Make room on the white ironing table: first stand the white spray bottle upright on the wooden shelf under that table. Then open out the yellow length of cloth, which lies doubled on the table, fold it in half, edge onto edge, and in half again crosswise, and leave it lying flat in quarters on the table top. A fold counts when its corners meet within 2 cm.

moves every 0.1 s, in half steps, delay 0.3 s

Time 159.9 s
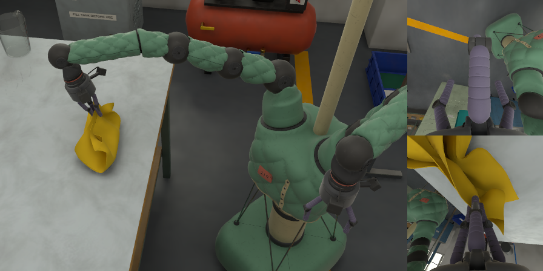C547 R419777525532595497406532510009e485728545 L586746409500600500436500577102e654667462

hold
hold
hold
hold
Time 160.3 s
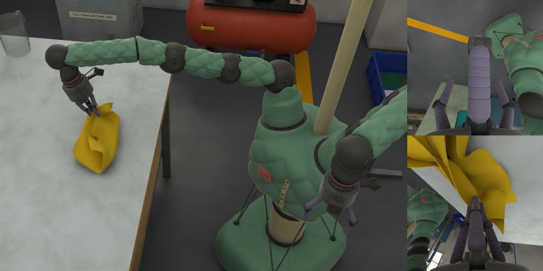C547 R418778526532595497406532510009e484730544 L586746409500600500436500577102e654667462

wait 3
R488508510501500506500
R471518522503500514500
R459528530502500520500
R457532530502500522500
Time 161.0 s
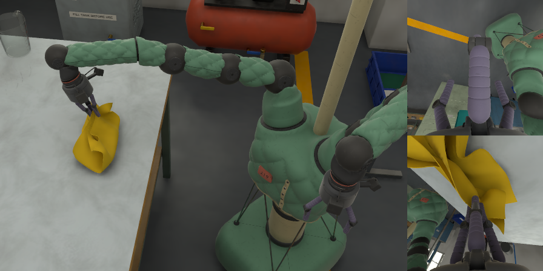C547 R418778526532595497406532510009e484731544 L586746409500600500436500577102e654667462

R462534527502500520500
R471540520503500516500
R483542507
R495542497501500504500
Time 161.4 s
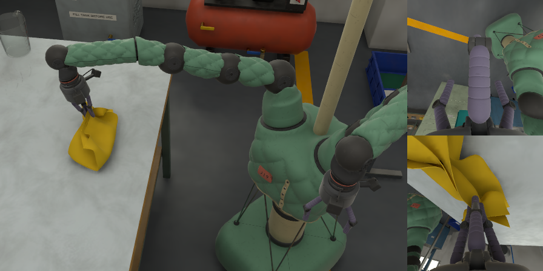C547 R411784531521598498403521510009e484731546 L586746409500600500436500577102e654667462

R504540489
R510538486500500498500
R510526488
hold
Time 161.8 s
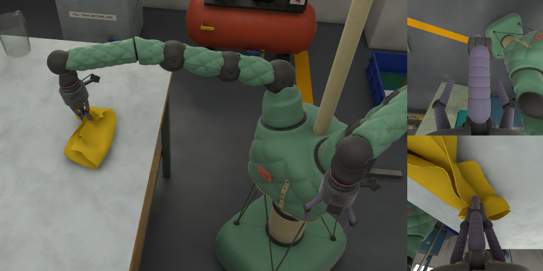C547 R409790531519598499402519510009e484731547 L586746409500600500436500577102e654667462

hold
hold
hold
hold
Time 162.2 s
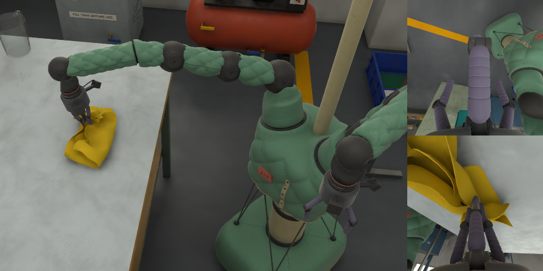C547 R410794529520598498402520510009e484731547 L586746409500600500436500577102e654667462

hold
hold
hold
hold
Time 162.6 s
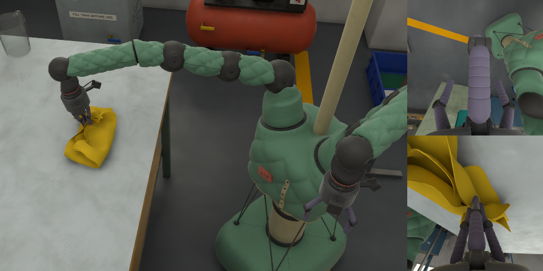C547 R410794529520598498402520510009e484731547 L586746409500600500436500577102e654667462

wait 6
R512472498
R521446494
R537426489500500502500
R550422487499500506500
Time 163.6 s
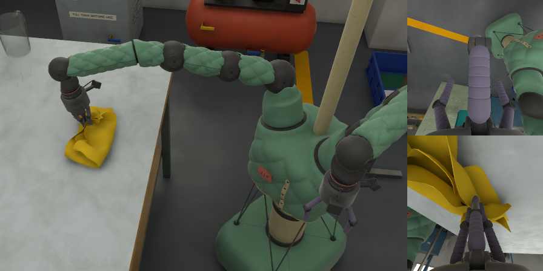C547 R410794529520598498402520510009e484730547 L586746409500600500436500577102e654667462

R562428484500500510500
R570434485501500514500
R578446484502500520500
R584458482502500524500
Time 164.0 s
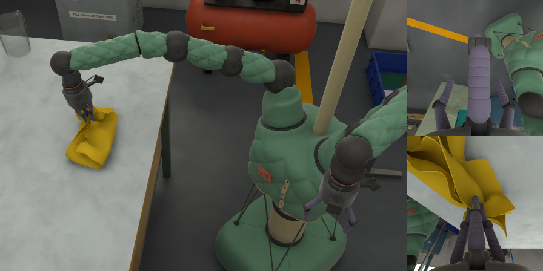C547 R416783527517599499402517510009e490714551 L586746409500600500436500577102e654667462

R590468481503500528500
R589474484503500528500
R567482488502500520500
R541488492500500512500
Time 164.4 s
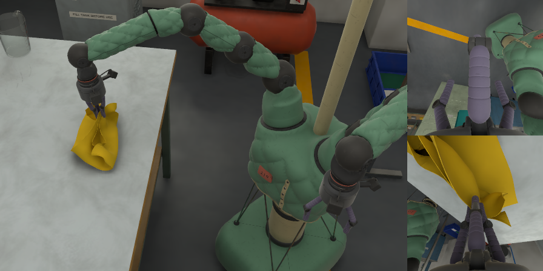C547 R428776525505600500401505510009e504694556 L586746409500600500436500577102e654667462

hold
hold
R502496502
hold
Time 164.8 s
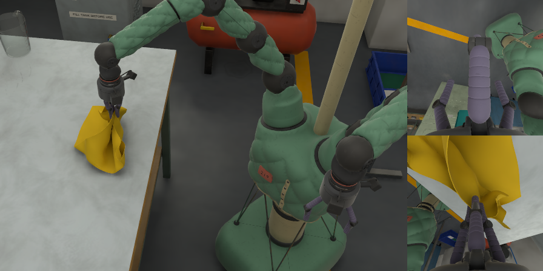C547 R436774523496600501401496510009e513685560 L586746409500600500436500577102e654667462

hold
hold
hold
hold
